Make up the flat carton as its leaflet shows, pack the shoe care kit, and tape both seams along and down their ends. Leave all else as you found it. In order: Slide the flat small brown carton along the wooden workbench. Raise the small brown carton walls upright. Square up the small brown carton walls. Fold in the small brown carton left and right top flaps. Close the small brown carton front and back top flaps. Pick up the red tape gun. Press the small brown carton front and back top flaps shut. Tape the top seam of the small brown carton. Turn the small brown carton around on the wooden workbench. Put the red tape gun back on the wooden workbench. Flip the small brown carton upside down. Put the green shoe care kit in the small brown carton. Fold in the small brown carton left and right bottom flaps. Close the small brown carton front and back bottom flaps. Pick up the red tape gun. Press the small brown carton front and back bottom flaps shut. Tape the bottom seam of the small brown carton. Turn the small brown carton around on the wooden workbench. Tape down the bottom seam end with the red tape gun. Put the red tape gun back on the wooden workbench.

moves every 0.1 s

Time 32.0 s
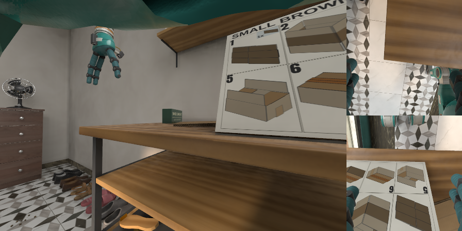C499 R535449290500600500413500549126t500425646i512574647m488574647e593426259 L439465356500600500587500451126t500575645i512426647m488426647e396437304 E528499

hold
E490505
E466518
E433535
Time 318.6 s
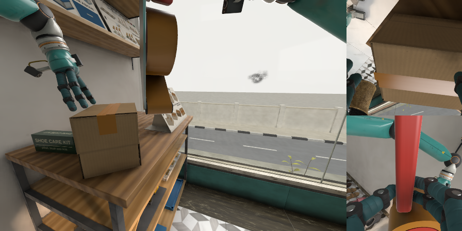C514 R498464302403516480475461589015t500483645i512516646m488515646e605500282 L434514342532594506461507592126t500580643i512422645m488429647e407452264 E488514

L507500498496482502500
L507500499497483503500t500496502
L507500498496483503500t500498501m500499500
L507500497496483502500
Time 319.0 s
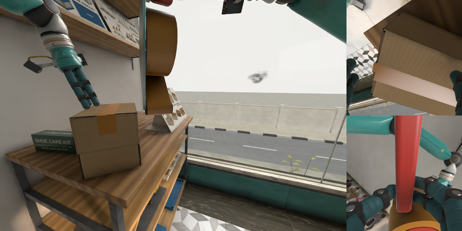C514 R498464302403516480475461589015t500483645i512516646m488515646e605500282 L437513341526596509438510578126t500575645i512425646m488426646e408447263 E488514

L508500497496483503500i500501501
L508499498496483503500
L508499498497483502500
L507500498497483502500
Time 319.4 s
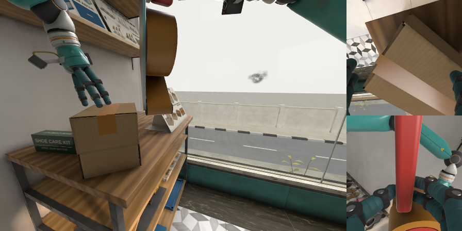C514 R498464302403516480475461589015t500483645i512516646m488515646e605500282 L440513340520597510420510559126t500575646i512426647m488426646e410443263 E488514

L507500498496483503500
L507500498496483503500
L508499498496483503500e514491502
L507499498496483502500
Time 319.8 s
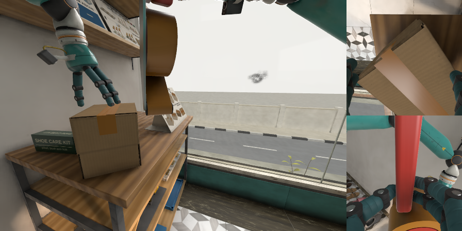C514 R498464302403516480475461589015t500483645i512516646m488515646e605500282 L442512339514599509408509539126t500575646i512426647m488426646e415439263 E488514

L507499498496483502500
L507500498496483503500
L507499499497483503500
L507499499497483503500
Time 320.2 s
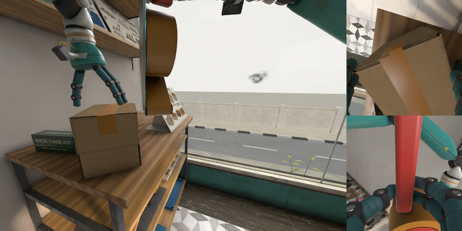C514 R498464302403516480475461589015t500483645i512516646m488515646e605500282 L445512339507600507401507510126t500575646i512426647m488426646e421437264 E488514

L507500498496483503500
L507500497496483503500
L507499498497483502500
L507499498497483502500e509503504
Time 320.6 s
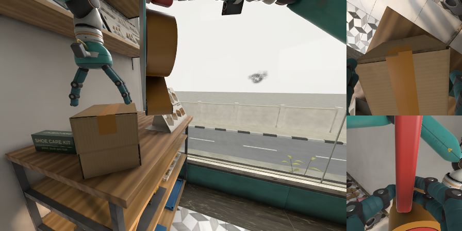C514 R498464302403516480475461589015t500483645i512516646m488515646e605500282 L448511338502600503401503484126t500575646i512426647m488426646e427436266 E488514

L506500498496484502500
L504500499498491502500
L502501500499497501500
hold
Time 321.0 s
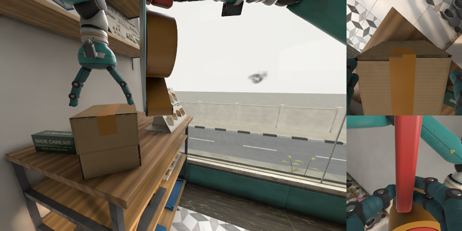C514 R498464302403516480475461589015t500483645i512516646m488515646e605500282 L450512337500600500404500472126t500575646i512426647m488426646e429438267 E488514

hold
hold
Lt500505497i500495497m500496498
Lt500514492i500486493m500486493
Lt500522485i500477486m500477486
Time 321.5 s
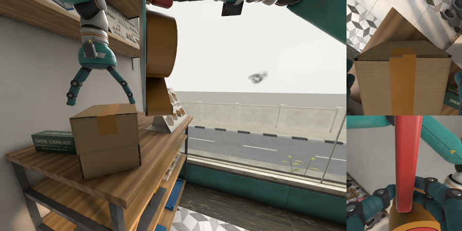C514 R498464302403516480475461589015t500483645i512516646m488515646e605500282 L450512337500600500404500472126t500584641i512417643m488417642e430438267 E488514

Lt500522483i500477485m500477485
Li500484488m500484488
hold
Li500497497
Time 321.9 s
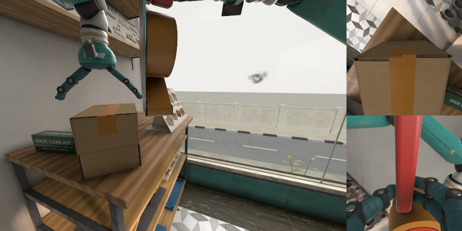C514 R498464302403516480475461589015t500483645i512516646m488515646e605500282 L450512337500600500404500472126t500602626i512398629m488398629e430438267 E488514

Lm500499499
B501500500
B510501500
B525502500
B539503501
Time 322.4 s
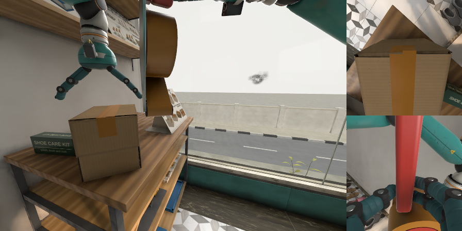C514 R498464301403516480476460588015t500483645i512516646m488515646e605501283 L450511337500600501404500473126t500602626i512397628m488398628e429438268 E488514

B547504501
B547504501
B537503500
B521501500
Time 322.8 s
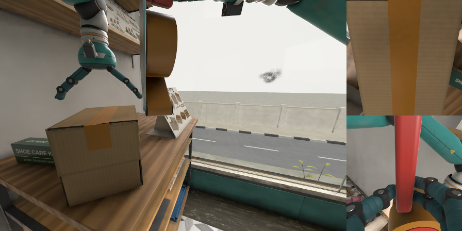C515 R498465302403516480475461589015t500483645i512516646m488515646e606500281 L450512337500600499404500472126t500602626i512397628m488398628e430438266 E488514

hold
hold
hold
hold
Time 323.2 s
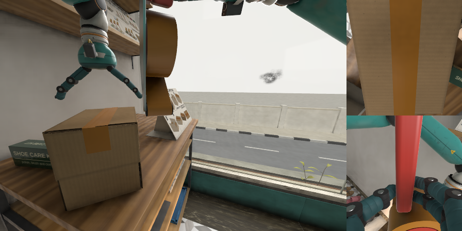C514 R498464302403516480475461589015t500483645i512516646m488515646e605500283 L450511337500600500404500472126t500602626i512397628m488398628e429438268 E488514

hold
hold
hold
hold
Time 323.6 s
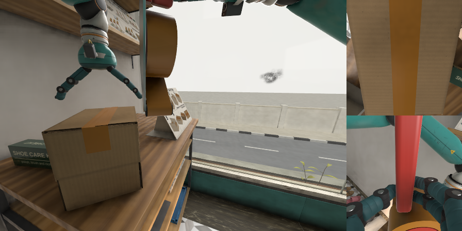C514 R498464302403516480475461589015t500483645i512516646m488515646e605500282 L450512337500600500404500472126t500602626i512397628m488398628e430438267 E488514

hold
hold
L499505501500499500500
L499509500
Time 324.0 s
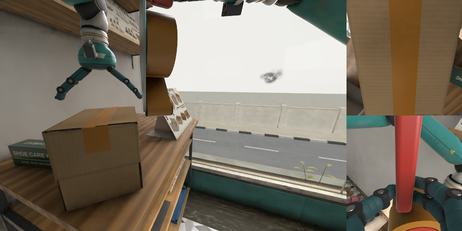C514 R498464302403516480475461589015t500483645i512516646m488515646e605500282 L450512338500600500404500472126t500602626i512397628m488398628e430438267 E488514

L499512500500499500500
L498511501500498500500
L498511501
L498510501500499500500
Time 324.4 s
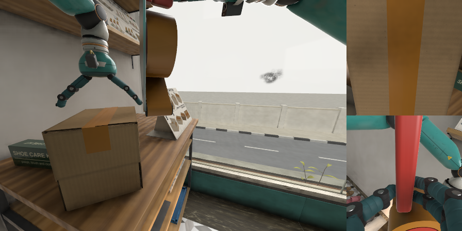C514 R498464302403516480475461589015t500483645i512516646m488515646e605500282 L449517338500600500405500470126t500602626i512397628m488398628e429441268 E488514

L499512500500499500500
L500513500
L500513500
L500512500
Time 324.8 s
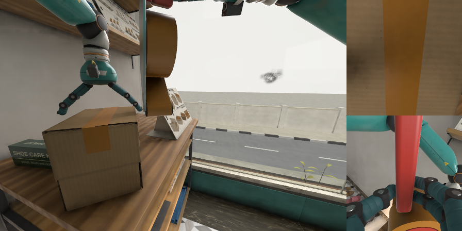C514 R498464302403516480475461589015t500483645i512516646m488515646e605500282 L449523338500600500405500469126t500602626i512397628m488398628e429443269 E488514

L500513500
L500513500
L500508500
L500503499
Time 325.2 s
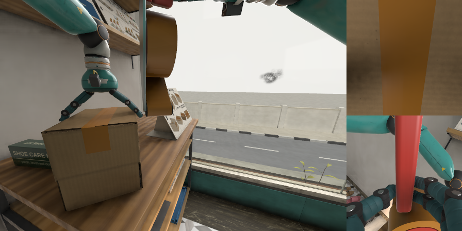C514 R498464302403516480475461589015t500483645i512516646m488515646e605500282 L449527338500600500405500469126t500602626i512397628m488397628e429445270 E488514

hold
L500501500500500500500i500501501
Lt500496503
Lt500488510
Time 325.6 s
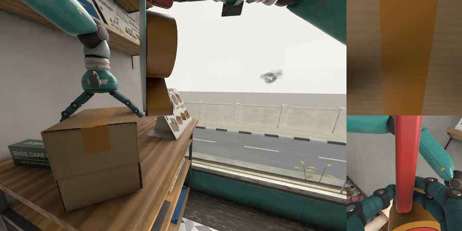C514 R498464302403516480475461589015t500483645i512516646m488515646e605500282 L449528338501600500405501469126t500600627i512397628m488397628e429446270 E488514

Lt500488510
Lt500500499i500504503m500503503
Lt500501499i500506505m500505505
Lt500501498m500507505
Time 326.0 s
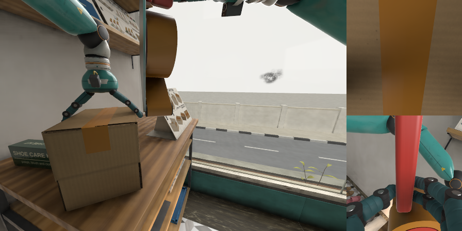C514 R498465302403516480475461589015t500483645i512516646m488515646e605500282 L449527338501600500405501469126t500599628i512398629m488397629e429446270 E488514

Lt500499500i500504503m500506504
L499501499t500498501i500503502m500504503
Lm500502502
hold
L499501499500501501500i500501501
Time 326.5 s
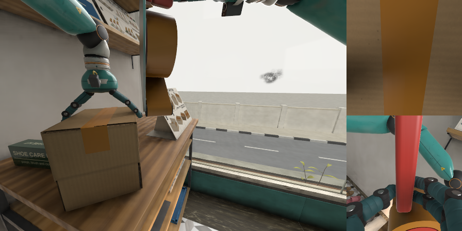C514 R498464302403516480475461589015t500483645i512516646m488515646e605500282 L449527338501600500405501469126t500599628i512399630m488399629e428445270 E488514

L499501499500506501500
L500501499500512501500
L500501500500518501500t500497503i500502502
L500501500499524501500
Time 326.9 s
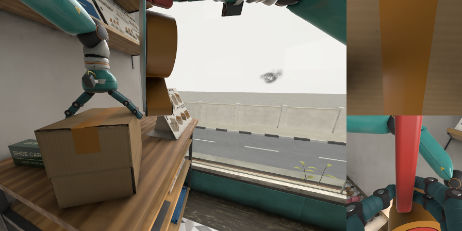C514 R498464302403516480475461589015t500483645i512516646m488515646e605500282 L449527338501600501401501484126t500599628i512398629m488399629e428446270 E488514

L500501499499529501500t500497502
L500501499500532501500i500503503
L499501499500534500500m500504503
L500501500500536500500i500504503
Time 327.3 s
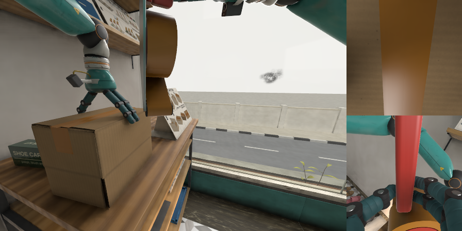C514 R498464302403516480475461589015t500483645i512516646m488515646e605500282 L449527338501600500406501535126t500599628i512398629m488399630e426448270 E488514

L500501501500536501500
L500501500500536501500
L500501500500535501500
L499501500501535501500
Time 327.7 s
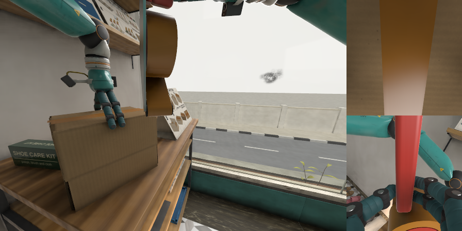C514 R498464302403516480475461589015t500483645i512516646m488515646e605500282 L449527338500600499437501578126t500599628i512399629m488399630e424450270 E488514

L500500500501536500500
L500500500500536500500
L499501501501535501500e499501500
L500501500501535500500
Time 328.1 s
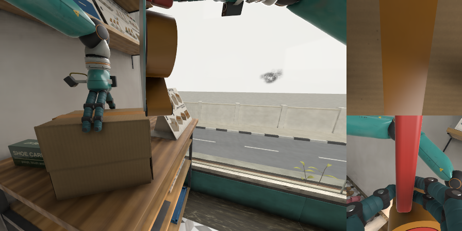C514 R498464302403516480475461589015t500483645i512516646m488515646e605500282 L449527338500600499485501599126t500599628i512399629m488399630e423451270 E488514

L500500499501535500500
L499500500501535500500
L500500500501535500500
L500500500501535500500
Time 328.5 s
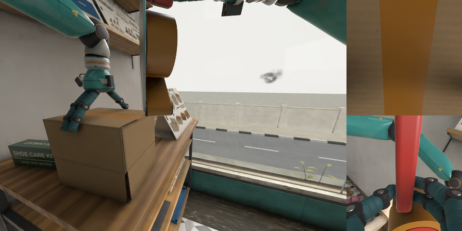C514 R498464302403516480475461589015t500483645i512516646m488515646e605500282 L449527338500600499536501593126t500599628i512399629m488399630e422453270 E488514

L500501500501535500500
L500501500500535500500
L500500501500534500500
L501500501501532500500
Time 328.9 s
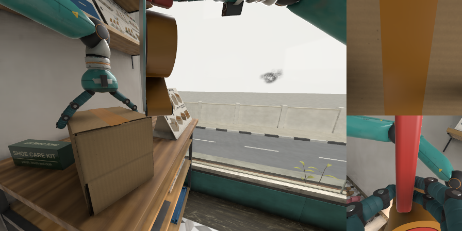C514 R498464302403516480475461589015t500483645i512516646m488515646e605500282 L449527338499600499577501563126t500599628i512399630m488399630e421455270 E488514

L500500500501529500500t500497503i500502502m500502502
L500500500500526499500
L499500500500521499500e500500500
L500501500500516500500
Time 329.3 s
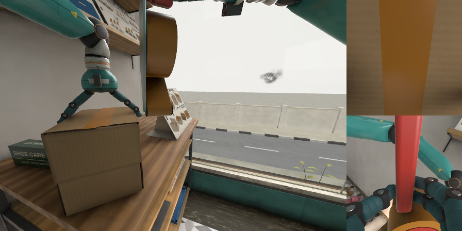C514 R498464302403516480475461589015t500483645i512516646m488515646e605500282 L449527338500600500595500532126t500599629i512398629m488399629e420456270 E488514

L501501500500509500500
L500501500500503500500
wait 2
Lt500498501i500502501m500502501
Lt500499500i500500501m500500501
L500495500t500502499i500499500m500499500
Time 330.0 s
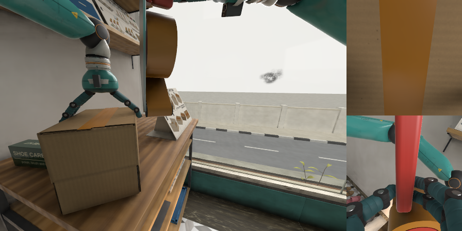C514 R498465302403516480475461589015t500483645i512516646m488515646e605500282 L449527338499600500596501527126t500599628i512398629m488398629e420456270 E488514

L500486500i500501501m500501501
L500475500t500502498i500502501m500502501
L501466499t500502498i500499498m500499498
L501470499i500495495m500495495
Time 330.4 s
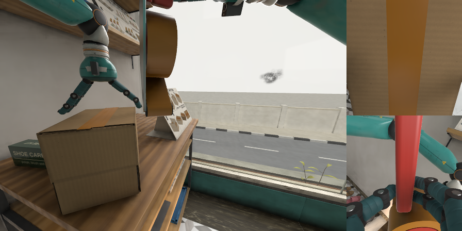C514 R498465302403516480475461589015t500483645i512516646m488515646e605500282 L449518338499600500596501527126t500601626i512402633m488402633e421451269 E488514

L501486500
hold
L500500500
Lm500495495
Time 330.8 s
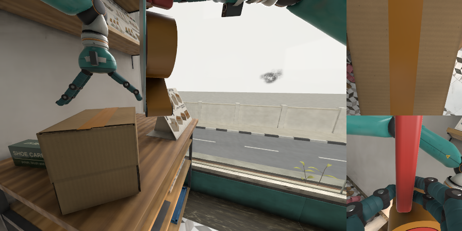C514 R498465302403516480475461589015t500483645i512516646m488515646e605500282 L449514338499600500596501527126t500602626i512400632m488401632e421449269 E488514

hold
hold
L500501499
hold
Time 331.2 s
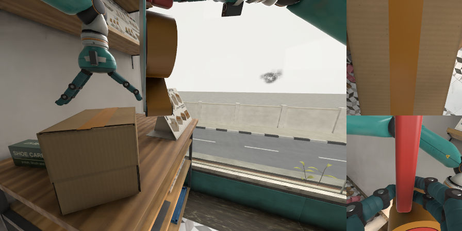C514 R498465302403516480475461589015t500483645i512516646m488515646e605500282 L449514338499600500596501527126t500602626i512400632m488400632e421449269 E488514

hold
hold
L497499501499492498500t500492507i500507502m500507502
L493499502498485497500t500488510i500511505m500511505
L492500502497482496500t500488510
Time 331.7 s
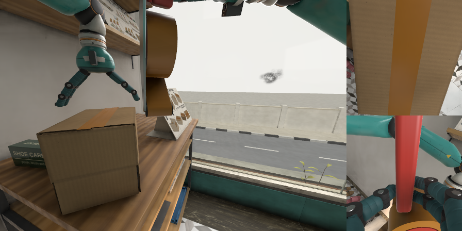C514 R498465302403516480475461589015t500483645i512516646m488515646e605500282 L448514338502600499593499538126t500596631i512407635m488407636e421450269 E488514

L492500502497481496500t500487509i500508504m500508504
L492499502497481496500t500488508i500512508m500512508
L492499502497482496500t500488508
L492500502497482496500t500490506i500511507m500511507
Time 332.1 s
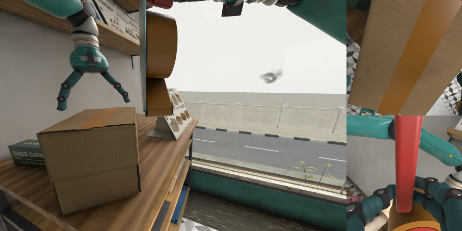C514 R498465302403516480475461589015t500483645i512516646m488515646e605500282 L444514339509599495578496562126t500581642i512419642m488419643e420452269 E488514

L492501502497481497500t500490503i500512504m500512504
L492500502498481497500t500491501i500512502m500512502
L493499501498482496500i500511501m500511501
L492499501497482496500t500498500i500512500m500512500
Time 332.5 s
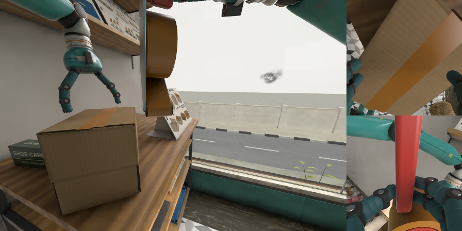C514 R498465302403516480475461589015t500483645i512516646m488515646e605500282 L441514340516599495558495582119t500569645i512434647m488434647e418454269 E488514

L491499501497481496500t500498500i500512500m500512500
L492499502497481496500t500490500i500512500m500511500
L493499501497482496500t500490500i500512500m500512500
L493499501497482497500t500490500i500512500m500512500
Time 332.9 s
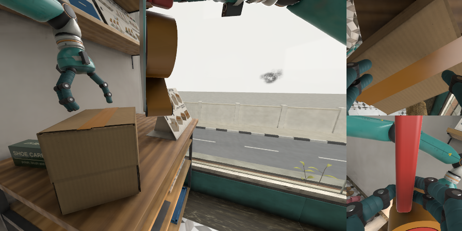C514 R498465302403516480475461589015t500483645i512516646m488515646e605500282 L438513341523597496532497595096t500561646i512448647m488448647e416455269 E488514

L492499501498482497500t500492500i500505500m500505500
L492500502498482496500t500491500i500504500m500505500
L492500502497481496500t500491500
L492499501497481496500t500496500i500501500m500501500
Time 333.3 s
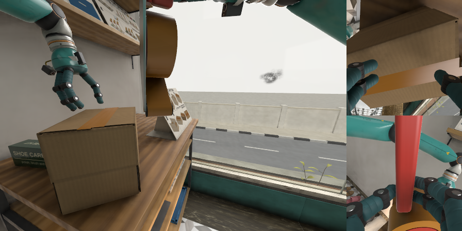C514 R498465302403516480475461589015t500483645i512516646m488515646e605500282 L435513342529596499505500600078t500551646i512455647m488456647e413456267 E488514

L492499501497482496500t500494500i500508500m500507500e492496495
L492499501497482496500t500498500i500501500m500501500
L493499502498483497500t500496500
L496499501499489498500
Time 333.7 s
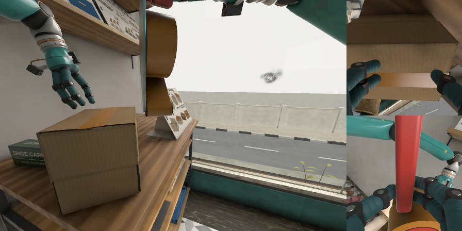C514 R498464302403516480475461589015t500483645i512516646m488515646e605500282 L432512342534594504478504597071t500546646i512458647m488458647e409454265 E488514

hold
Lm500499500
hold
B499500500
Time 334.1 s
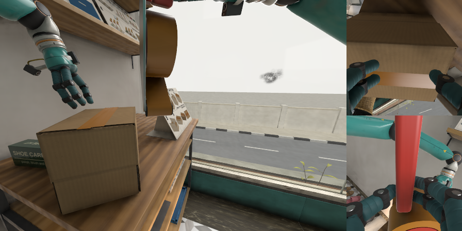C514 R498464302403516480475461589015t500483645i512516646m488515646e605500282 L431512342534594504474505597071t500545646i512457647m488457647e408454265 E488514

Rt500527486m500482492 B490499500
B475498499
L501498496 B461497498
B453496498
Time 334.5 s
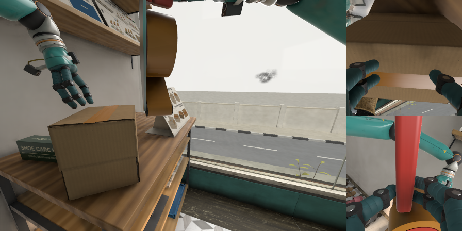C514 R498464302403516480475461589015t500483645i512516646m488515646e604500284 L431512342534594504475505597071t500545646i512457647m488457647e408454267 E488514

B454496498
B464497499
B481498499
hold
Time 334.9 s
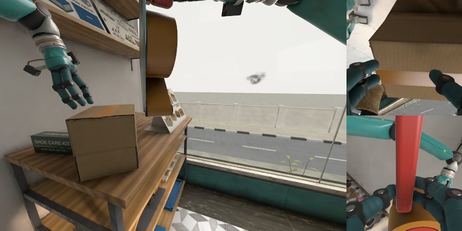C514 R498464302403516480476460589015t500483645i512516646m488515646e605501283 L431512342534594505474504597071t500545646i512457647m488457647e408454266 E488514

hold
hold
hold
hold
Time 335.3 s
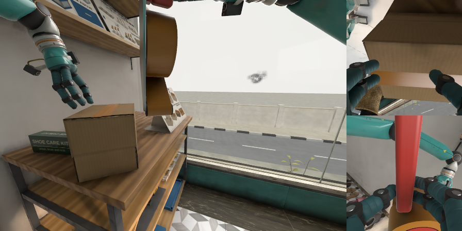C514 R498464302403516480475461589015t500483645i512516646m488515646e605500282 L431512342534594504475505597071t500545646i512457647m488457647e408454265 E488514

hold
hold
hold
hold
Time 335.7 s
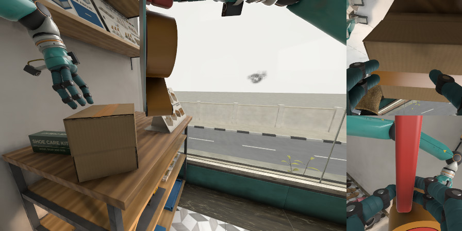C514 R498464302403516480475461589015t500483645i512516646m488515646e605500282 L431512342534594504475505597071t500545646i512457647m488457647e408454265 E488514

R498499500 L500500499
R488499506 L500503499
R476498512 L499506499
R470498515500500500500 L498507499
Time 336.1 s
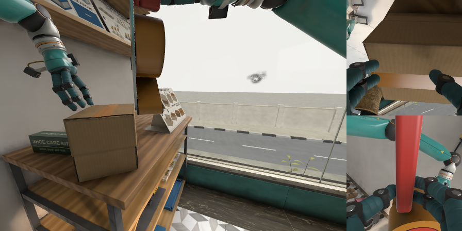C514 R491464305403516480475461589015t500483645i512516646m488515646e601500285 L431514342534594504475505597071t500545646i512457647m488457647e408454265 E488514

R469498515500501500500 L498507498500499500500
R470499514500501500500 L499506498
R470499514 L500506498
R470499515 L500506498
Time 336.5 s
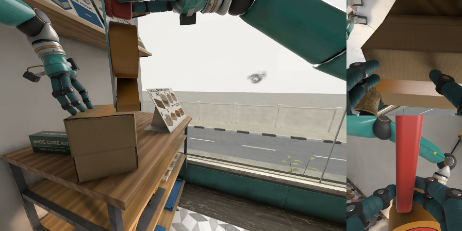C514 R478464312403516480476462589015t500483645i512516646m488515646e589497291 L431517341534594505474505596071t500545646i512457647m488457647e406455264 E488514

R470499515500501500500 L499507499
R471499515 L500507500
R471499515 L500509500
R471500516
